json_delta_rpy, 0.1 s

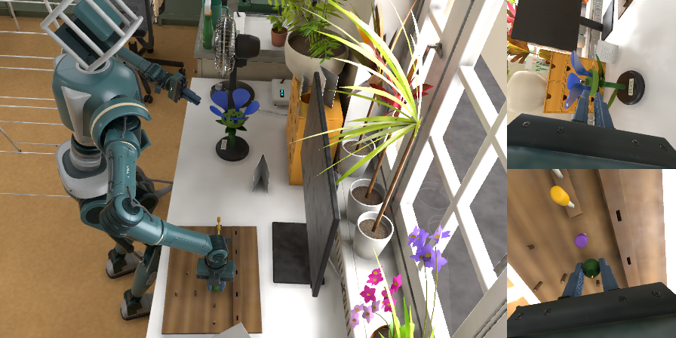R 184 -586 773, 0 0 -100, 86 -51 0, 28. L 401 109 946, 54 -80 -24, -14 20 -97, 11. Base. Camera -127 -1315 2111, 35 61 -71, 89 -44 6

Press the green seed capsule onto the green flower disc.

{"right": {"position": {"x": -0.4, "y": 0.2, "z": 2.8}, "grip": 0.00}}
